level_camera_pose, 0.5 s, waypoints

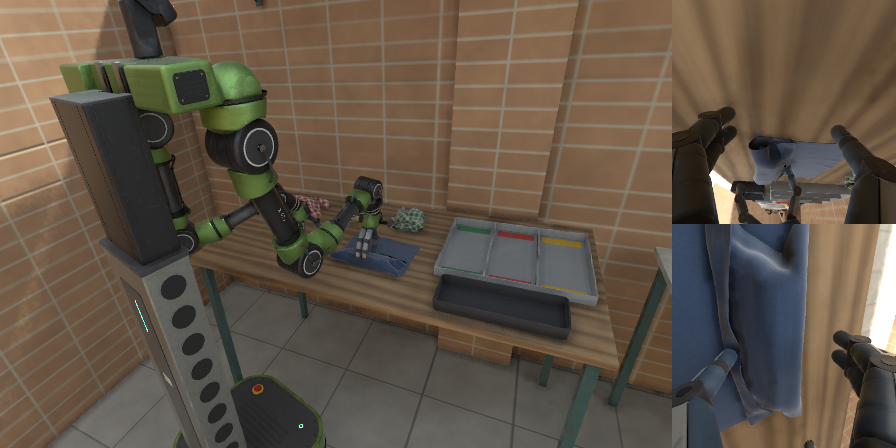R 55 724 1133, -18 91 -37, -40 -41 -82, 106, tips 0 -62 146, 12 61 146, -12 61 147. L -138 724 1255, 38 91 -18, 44 -1 90, 105, tips 0 62 146, 12 -60 147, -12 -60 147. Base. Camera 771, -4 47 88, 100 8 0
R514681533482591463460459418106t500500500i500500500m500500500 L465681564538591482544499590105t500500500i500500500m500500500 B500500500

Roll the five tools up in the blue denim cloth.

R516682538482591463460459418106
